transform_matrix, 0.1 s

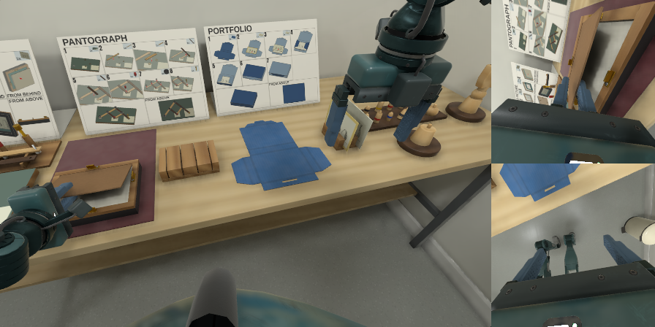R 392 -234 256, 0 0 -100, 0 -100 0, 110. L 469 347 83, 91 14 -40, -39 -6 -92, 18. Base. Camera 111 -8 489, 71 -7 -70, -10 -99 0
right matrix: 1.000 0.000 0.000 0.392 0.000 -1.000 0.001 -0.234 0.000 -0.001 -1.000 0.256; gripper: 0.110
left matrix: 0.152 -0.395 0.906 0.469 -0.988 -0.061 0.140 0.347 0.000 -0.917 -0.399 0.083; gripper: 0.018
base: 0.000 0.000 0.000

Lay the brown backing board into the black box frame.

left matrix: 0.151 -0.392 0.907 0.469 -0.989 -0.059 0.139 0.346 -0.001 -0.918 -0.397 0.083; gripper: 0.028
